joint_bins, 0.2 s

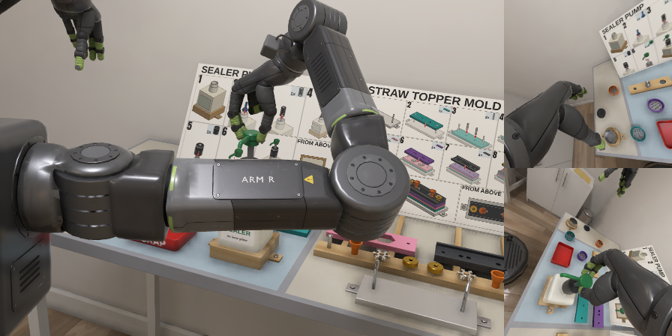R joints 105 91 -59 104 122 -94 -31, 357 -409 241, 0 0 -100, 57 82 0, 23, tips 15 26 124, 25 64 125, 6 65 125, -10 41 57, -21 41 52. L joints 117 -3 -58 76 60 -115 67, 498 -81 331, 0 0 -100, -100 0 0, 96, tips 15 12 123, 21 -106 124, 4 -106 125, -13 -107 122, -28 -104 102. Torso joints 180. Camera -523 -413 516, 93 0 -36, 2 -100 5

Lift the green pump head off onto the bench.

128 127 129 128 128 127 129 22 128 128 128 128 128 128 128 128 128 128 128 128 128 129 127 128 128 128 128 128 128 128 255 128 128 128 128 128 128 128 128 128 128 128 128 128 128 128 128
